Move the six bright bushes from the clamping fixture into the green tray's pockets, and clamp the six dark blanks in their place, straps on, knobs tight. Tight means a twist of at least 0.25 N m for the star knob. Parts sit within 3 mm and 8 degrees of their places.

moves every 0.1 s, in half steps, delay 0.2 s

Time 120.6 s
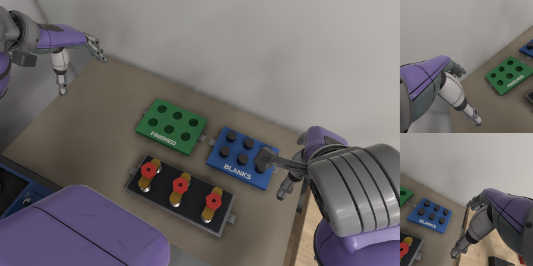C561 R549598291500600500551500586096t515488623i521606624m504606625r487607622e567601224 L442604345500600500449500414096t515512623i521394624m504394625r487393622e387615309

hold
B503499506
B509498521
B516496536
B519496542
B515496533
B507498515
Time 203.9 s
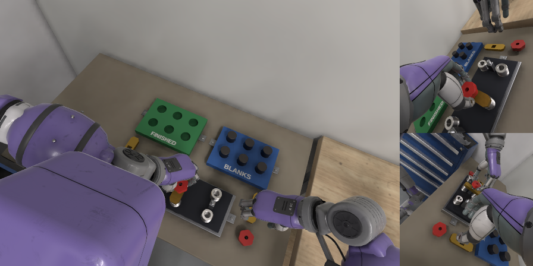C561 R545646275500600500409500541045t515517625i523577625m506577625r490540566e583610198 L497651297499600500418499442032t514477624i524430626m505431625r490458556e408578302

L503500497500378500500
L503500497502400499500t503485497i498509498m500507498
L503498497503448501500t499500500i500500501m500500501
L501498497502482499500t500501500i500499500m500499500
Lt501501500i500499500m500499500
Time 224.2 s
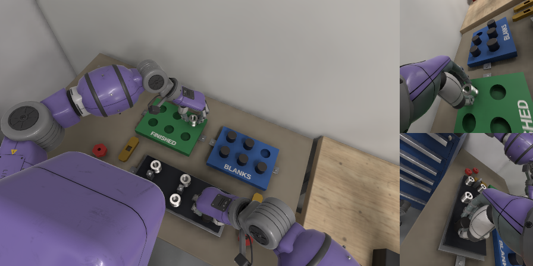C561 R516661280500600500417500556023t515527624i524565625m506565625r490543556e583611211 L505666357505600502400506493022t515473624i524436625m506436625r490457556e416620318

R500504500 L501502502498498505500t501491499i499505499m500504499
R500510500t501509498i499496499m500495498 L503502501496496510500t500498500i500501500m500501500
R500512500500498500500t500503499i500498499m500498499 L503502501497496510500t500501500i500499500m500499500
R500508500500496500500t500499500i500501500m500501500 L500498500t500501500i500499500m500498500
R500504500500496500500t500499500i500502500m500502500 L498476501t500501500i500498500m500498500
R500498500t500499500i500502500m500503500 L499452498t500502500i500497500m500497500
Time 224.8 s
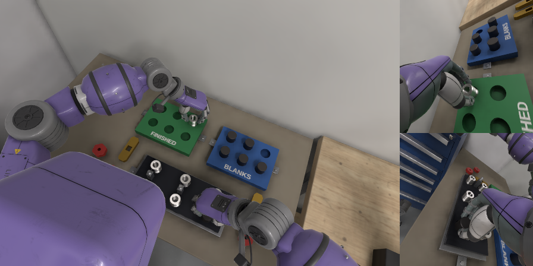C561 R516663280500600500417500556024t516526624i524565625m506565624r490543556e583612211 L506666357500600500400500491025t515475624i524434626m506435625r490457556e419619317

R500474500t500498500i500503500m500503500 L498442479500504500500t500506500i500491500m500492500r500501502
R503448501500502500500t500495500i500507500m500506500r500499502 L499446453500508500500t500508500i500490500m500490500r500502506
R511438506500506500500t500492500i500509500m500508501r500499505e499488496 L497460428500510500500t500505500r500503507e466472496
R527442515500508500500t500494500r500497506e497478493 L500476408500512500500i500498500r500502506e464476495
R555464530500512500500r500498506 L507486398498512501500t501501500r500500504e473484496
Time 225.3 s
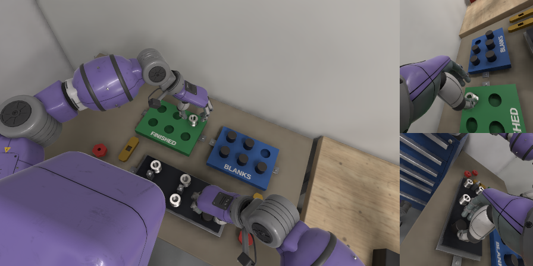C561 R516656281500600500417500555035t515522624i524572625m506571624r490542557e583611211 L505654350500600501400500495041t514482624i524424626m506425625r490459560e417614317

R576486545500514500500m500502500r500499505 L515490397498512501500r500500503e488484496
R586504554498514501500m500501500 L525492402497512499500e499482496
R588506558500514500500r500500502 L531492404498514501500r500500501
R583508562501514497500 L538492405498514501500
R576512567501514497500 L542496406500512500500
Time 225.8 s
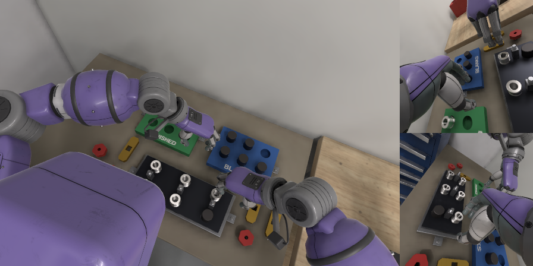C561 R534650291499600500424499565045t515517624i524577625m506577625r490540565e582609210 L509650324500600500400500506044t515483624i524424626m506423625r490460566e412608316

R570514573499512498500e491502547 L544498409499512498500
R567518577500514500500e487500555 L544500411497512499500
R557526572502514499500e487502548 L534516428498512501500
R545538560501514497500e489514543 L522536448500512500500
R528552538501510497500e495522530 L512556470
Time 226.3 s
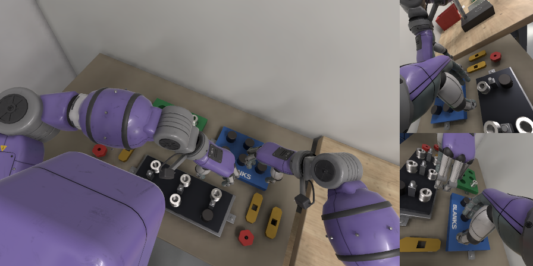C561 R553653310499600499432500574045t515517624i524577625m506577625r490540566e581610220 L520650299500600500401500517044t515483624i524424626m506423625r490460566e422605315

R511560517502506499500e499520509 L503562492499504498500
R502550506e500518500 L499552498
R498534501t500503500i500497500m500497500 L500534500500502500500t500497500i500504500m500503500
R499514498502502499500t500508500i500492500m500492500 L500516500500502500500t500492500i500510500m500509500
R499504498500504500500t500512500i500488500m500488500 L500506500500504500500t500488500i500514500m500512500
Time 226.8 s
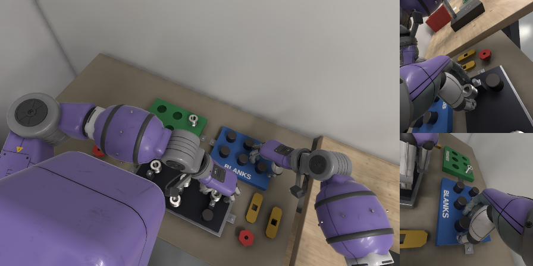C561 R558666317499600500437500578045t515517624i524576625m506577625r490540566e579615226 L522663294500600500403500522044t515483624i524424626m506424625r490460566e426610316

R499500498500504500500t500511500i500488500m500488500 Lt500489500i500512500m500513500
Rt500510500i500495500m500495500 L500500500500502500500t500490500m500506500
Rt500500499i500499499m500499499 Lt500498499i499504499m500501499
Rt500505498i499497499m500497498r500500499 Lt500493498i498506498m500502498r500500499
R500498500t501510496i499494498m500494497r500500497 L500498500t501488496i498508497m500505497r500500497
